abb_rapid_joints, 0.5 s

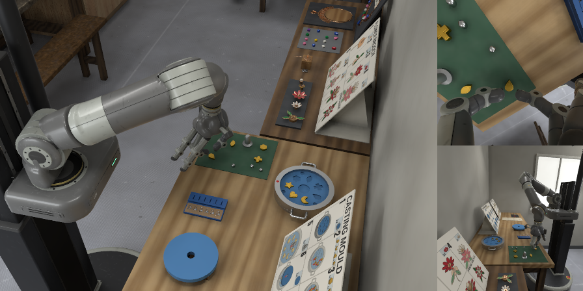R joints -5 61 58 113 130 -63 70, 366 376 29, -3 -3 -100, -68 -73 4, 19, tips 0 -22 158, 30 124 157, 0 20 160, -30 123 158. Torso joints 780. Camera 658 -706 1122, -17 70 -69, 97 23 -1
MoveAbsJ [-4.8,60.6,58.5,112.6,129.8,-62.8,70.3], vmax, fine, tool0;
g_MoveTo 18.7;
Set_thumb [0.0,-22.4,158.1];
Set_index [30.3,124.4,157.0];
Set_middle [0.0,19.6,160.1];
Set_ring [-30.3,123.3,158.3];
Set_torso [780.1];

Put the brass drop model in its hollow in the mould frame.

MoveAbsJ [-5.9,62.6,56.6,112.0,127.1,-61.4,69.7], vmax, fine, tool0;
Set_thumb [0.0,-22.3,158.2];
Set_index [30.3,125.2,157.2];
Set_middle [0.0,19.9,160.3];
Set_ring [-30.3,124.8,156.9];
